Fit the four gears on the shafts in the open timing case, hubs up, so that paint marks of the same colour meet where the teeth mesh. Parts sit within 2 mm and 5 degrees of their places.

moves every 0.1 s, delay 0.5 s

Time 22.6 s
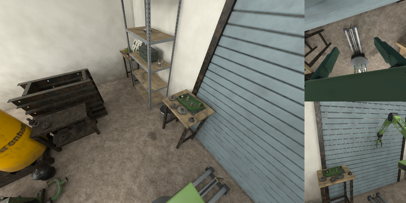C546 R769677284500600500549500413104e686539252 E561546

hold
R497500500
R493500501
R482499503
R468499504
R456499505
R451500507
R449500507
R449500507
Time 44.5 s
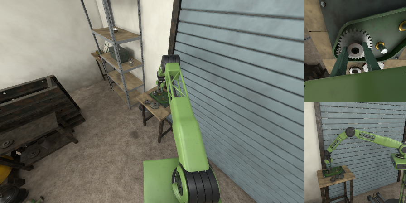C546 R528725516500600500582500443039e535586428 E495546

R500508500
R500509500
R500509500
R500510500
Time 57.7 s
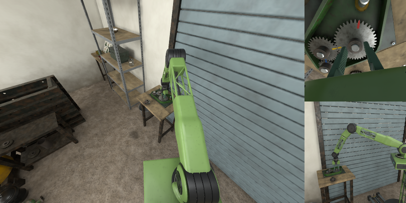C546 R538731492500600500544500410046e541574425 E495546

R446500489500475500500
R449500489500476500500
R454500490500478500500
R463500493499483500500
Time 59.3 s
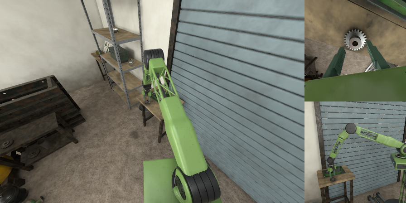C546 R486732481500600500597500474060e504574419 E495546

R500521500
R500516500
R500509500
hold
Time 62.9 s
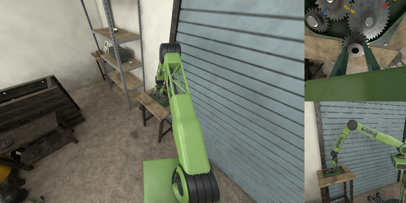C546 R525722487500600500590500457039e530565420 E495546

R533498505500504500500
R522499503500503500500
R510501501
R503503500
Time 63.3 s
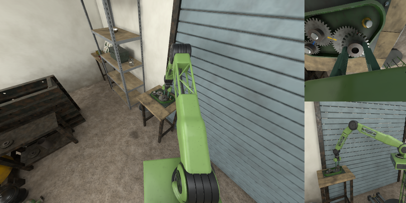C546 R549723491500600500585500448039e547566422 E495546

R500503500
hold
R500499500
hold
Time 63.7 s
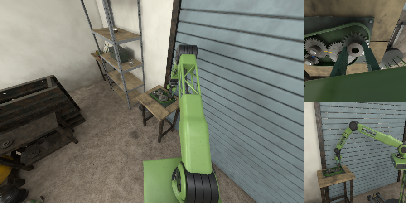C546 R562723493500600500582500443039e558568422 E495546

hold
hold
hold
R500499499
hold
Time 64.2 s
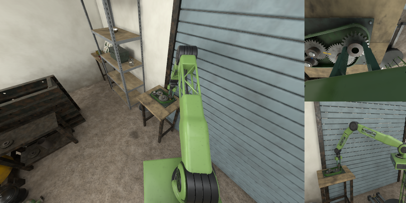C546 R562724493500600500582500443039e558569423 E495546

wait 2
R500499500
R500501500501500500500
R500504499
R500506499
R500509500
R500510500
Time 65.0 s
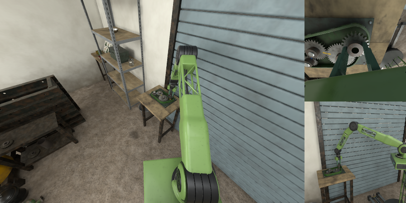C546 R562725493500600500582500443039e558570423 E495546

R500511500
R500511500
R500511500
R500510499
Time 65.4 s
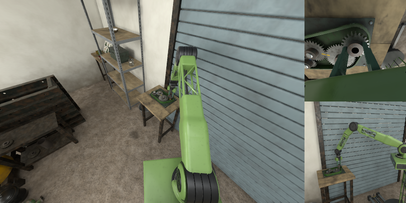C546 R563727493500600501582500443039e558571423 E495546

R500506499
R500502499
hold
hold
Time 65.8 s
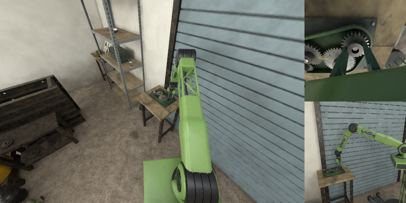C546 R562733493500600500582500443039e558575425 E495546

R500501499500500500514
R500501499500500500512
hold
hold
hold
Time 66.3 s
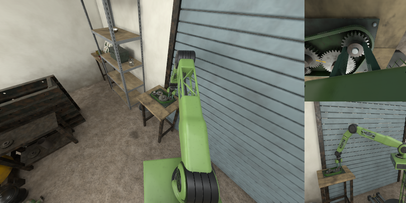C546 R563736493500600501582500443039e558578426 E495546

hold
R500496500
R500490500
R500477500
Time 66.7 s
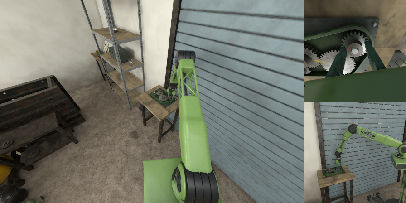C546 R563736492500600501582500443051e558578426 E495546

R500466500500500500540
R500458500500500500540
R500457500499500500540
R500463500499500500540
R500472500500500500527
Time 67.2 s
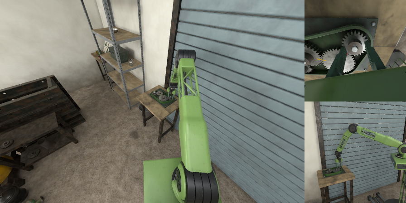C546 R563733492500600501582500443051e558577425 E495546

R500483501500500500500
R500492500
R500497500
hold
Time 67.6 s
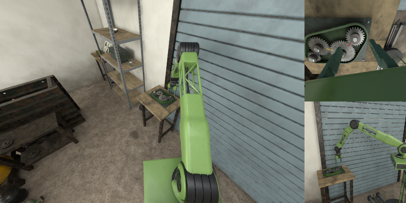C546 R563715493500600500582500443084e558564420 E495546

hold
hold
hold
hold
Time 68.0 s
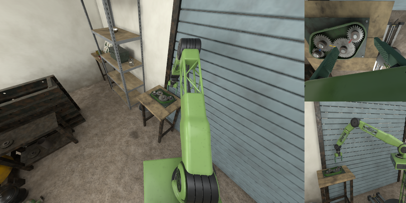C546 R563709492500600500582500443104e558558417 E495546

hold
hold
hold
hold
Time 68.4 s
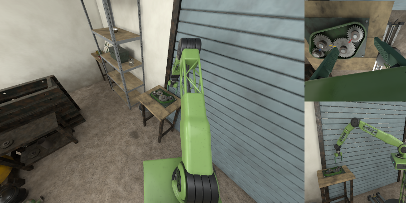C546 R563709492500600500582500443104e558558417 E495546

hold
hold
hold
hold
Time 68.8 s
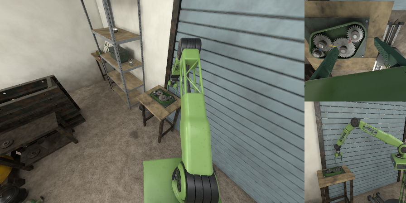C546 R563709492500600500582500443104e558558417 E495546

done
